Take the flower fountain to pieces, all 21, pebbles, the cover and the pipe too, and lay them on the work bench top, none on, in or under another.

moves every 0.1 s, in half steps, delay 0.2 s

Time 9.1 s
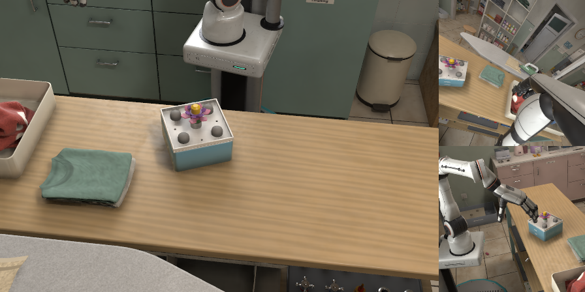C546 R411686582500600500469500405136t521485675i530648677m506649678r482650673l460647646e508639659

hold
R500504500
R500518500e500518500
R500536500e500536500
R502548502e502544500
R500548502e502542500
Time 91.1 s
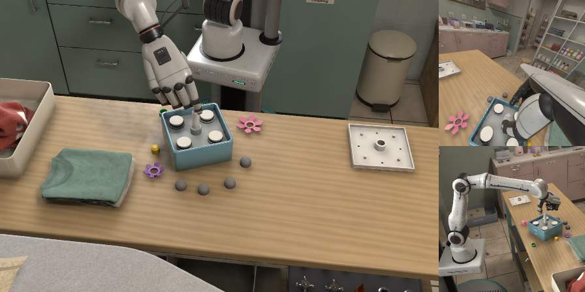C546 R482730513533594509529499404025t521534677i521599678m509561605r486557594l470556585e490659631

hold
hold
R502524502
R502550500500502500500
R500572502
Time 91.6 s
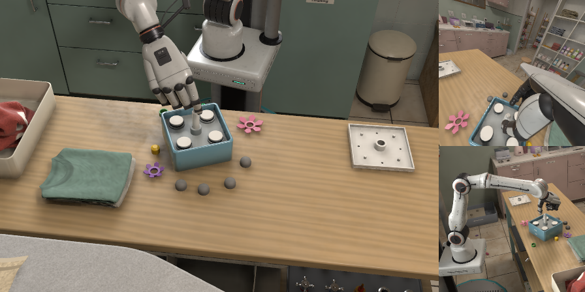C546 R482731513533594510529500404025t521534677i521599678m509561605r486557594l470556585e490659631

R500572502
R500566504
R500550502t500502500i500496500
R500534502t500505500i500494500
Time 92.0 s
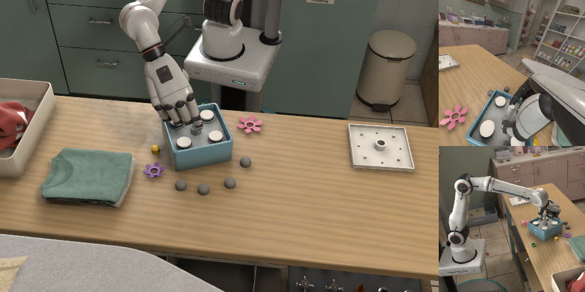C546 R482746513533594510529500404025t521534677i521599678m509561605r486557594l470556585e489660628

R500522502i500494500
R500512504t500504500i500494500
Rt500504500i500494500
R500500502t500504500i500493500
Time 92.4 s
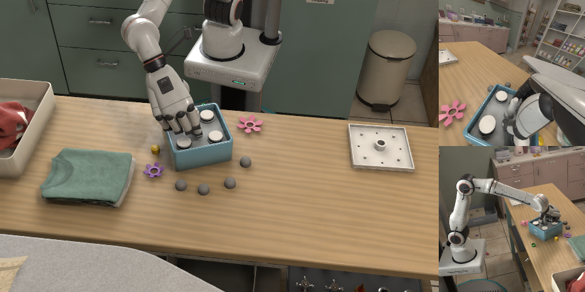C546 R482753513533594510529500404018t521539677i522594678m509561605r486557594l470556585e488661626

Rt500504500i500499499
Rt500504499i501493498r500500499l500500499
Rt501514496i503483495m500500497r500501496l500500497
Rt502524492i504473491m500499495r500500496l501500496
Rt502527491i504472490r500500496l501501496
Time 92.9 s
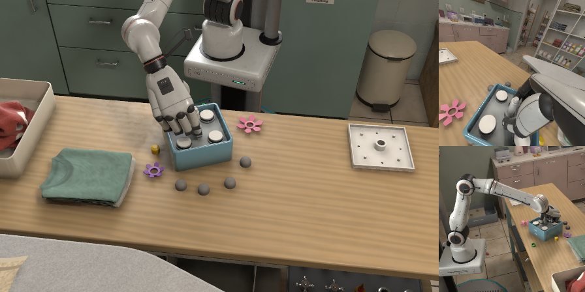C546 R482754513533594510529500404014t522541677i522591678m509562605r486557594l470556585e488661626

Ri504472490m500500495r500500496l501501496
R500482502m500500495r500500496l501501496
R500454502r500501496
R500422502m500500496r500501496l500501497
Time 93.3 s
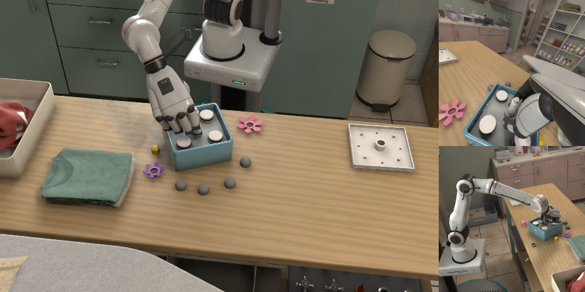C546 R482754513533594510529500404011t521543676i522588678m509561600r486557589l470557580e488661626

R498400502m500500496r499501496l500501497
R500394502
R500394500m500500496r499501497l500501497
R506414494502502500500
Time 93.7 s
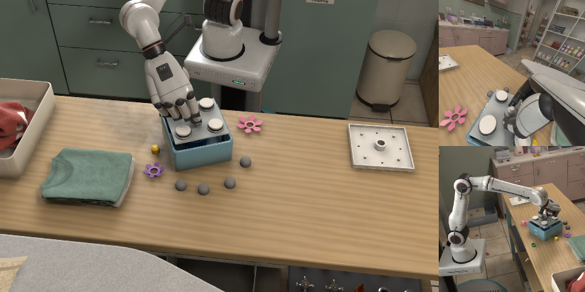C546 R482740513533594509528500404011t521543676i522588678m510562594r486558583l470558576e489660630

R515440483m500501497r500502498l500501498
R528466472500504500500
R535486464500506500500m499502499r500502499
R546506451500510500500
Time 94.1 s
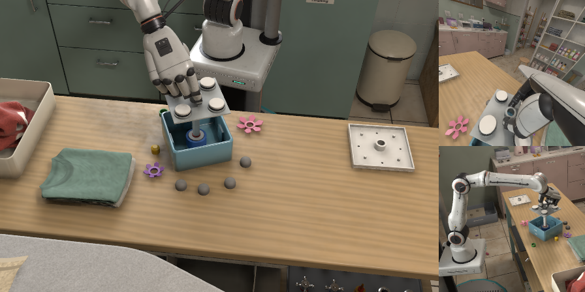C546 R484722511533594509527500404011t521543676i522588678m510562590r486559580l469559573e490659631

R559520436498512500500
R567526431498514500500
R565526432498514500500
R561532436496514500500
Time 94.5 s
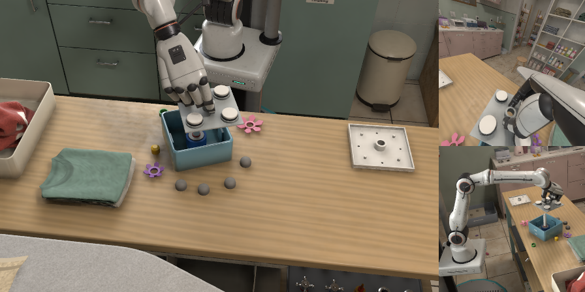C546 R494723500533594508521501402012t521543676i522588678m509564589r486560580l469559572e492661625

R552542442496512500500
R552552444496512500500
R554558440496512500500
R559560438496514500500
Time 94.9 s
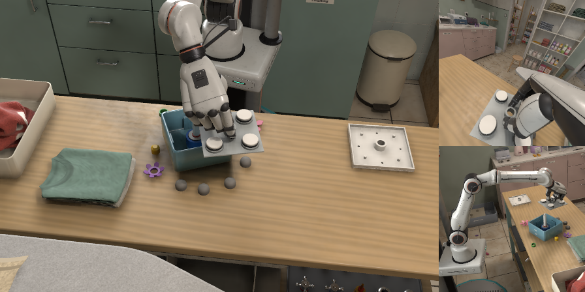C546 R507731486534594506512502401012t521543676i522588678m509564589r486560580l469559572e494665616

R559562438496514500500
R557562438496514500500
R557562438496514500500
R552560444496512500500
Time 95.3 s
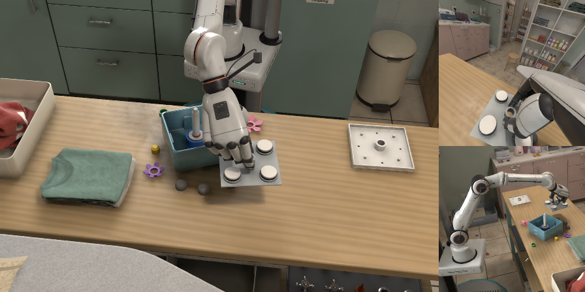C546 R520744472534594503503502400012t521543676i522588678m509564589r486560580l469559572e498671606

R546554451496510500500
R533548462496508500500
R526546472496506500500
R513542483496506500500
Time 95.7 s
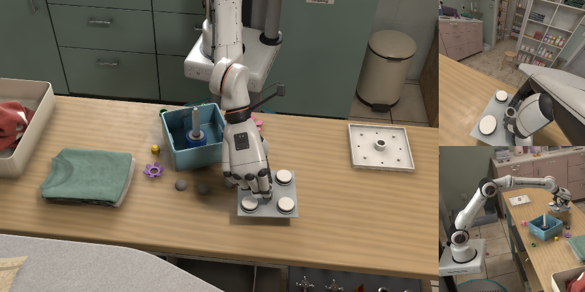C546 R531758459534594500495502400012t521543676i522588678m509564589r486560580l469559572e503679595

R504532494t503525492i504474491
R500520502t501512497i502487497
Rt500499500i500500501
Ri500501500
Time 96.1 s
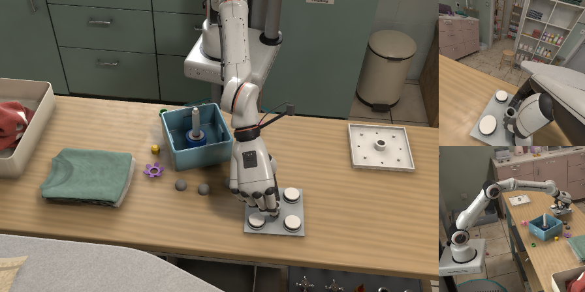C546 R535767454534594498492501400012t521543676i522588678m509564589r486560580l469559572e505684590

Rt500499500i500501499
Rt500498500i500502499
Rt500497500i499503500
Rt500492500i499509500m500501504r500497504l500500503
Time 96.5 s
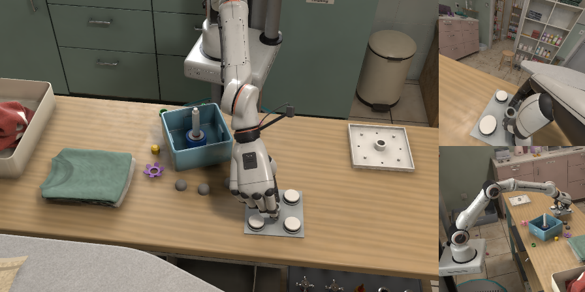C546 R535768454534594497491500400016t521540676i522591678m509564589r486560580l469559572e505684590

Rt500491500i500507500m500500507r500497509l500499505
Rt500491500i500506500m500496509r500497509l501496508
Rm500498509r500499504l501498505
Rm500501505r500500503l500500504
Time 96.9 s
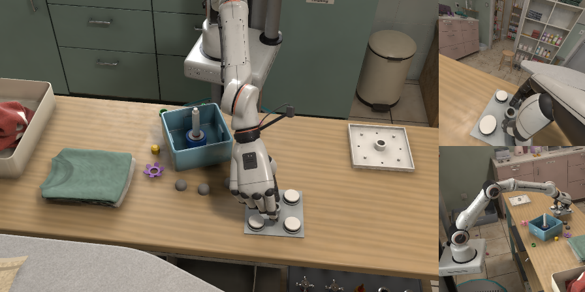C546 R535768454534594497491500400026t521534676i521598678m509564593r486558584l469559575e505684590

Rt500502501m500501507r500500505l501499505
Rt500505500i500496499m500500504r500500504l501499504
Rt501512499i501489498m500499500r500501499l501499500
Rt501517496i502483496m500500495r500500496l501500496
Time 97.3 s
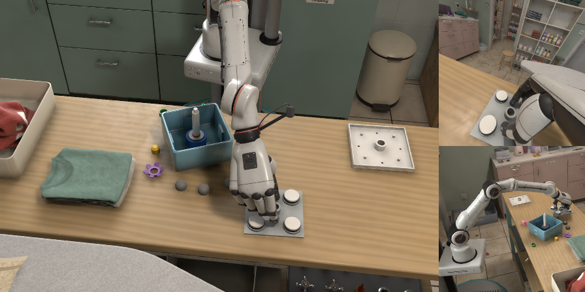C546 R535768454534594497491500400030t521530676i521600678m509562602r486557591l469557582e505684590

R498486502t501513497i502488497r500500496l501501496
R498464502t499494501i499509502m500500503r500500503l500500502
R498444504500500502500t499485502i498517502m500500503r500500503l500500503
R495442508500500506500t499483502i498520502m500500503
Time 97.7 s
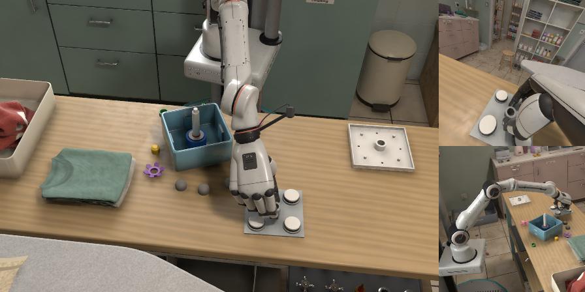C546 R535768454534594497491500400013t522541675i523589676m509562600r486557589l470556581e505684590

R491454517501500512500t500492500i499509500m500500502r500500502l500500502
R486464527503500520500t500499500i500500499
R482482533502498526500i500496500
R479502535504498528500t500501500
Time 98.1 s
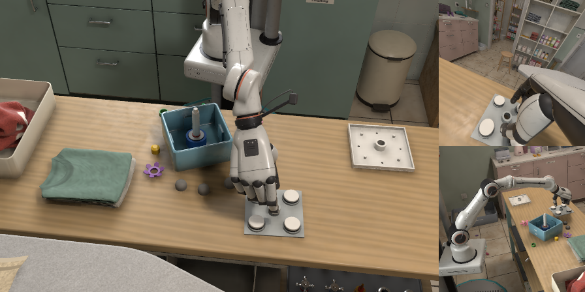C546 R534757456530595497491500400038t521526677i521608678m509561604r486557593l470556584e506681594

R477518536504500530500
R477526538504500530500
R484518529502500522500
R493508514501500512500
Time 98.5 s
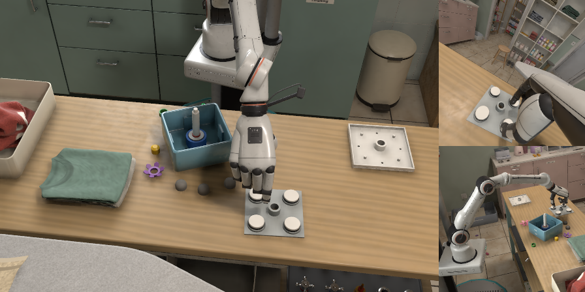C546 R528757463510599499491500400034t521528677i521605678m509561605r486557594l470556585e508676599

hold
hold
hold
hold
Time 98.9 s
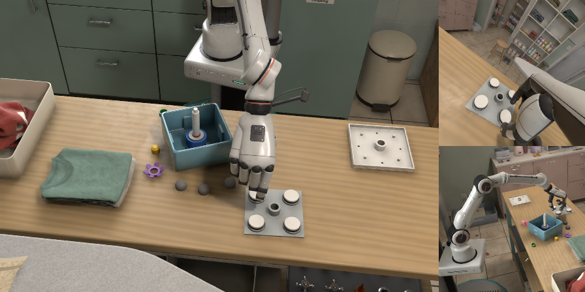C546 R526760466500600499491499400034t521528676i521605678m509561605r486557594l470556585e509674601

hold
R496516502500498500500
R492534501500496500500t500503500i500496500
R494540502t500505500i500494500
R498528504i500494500
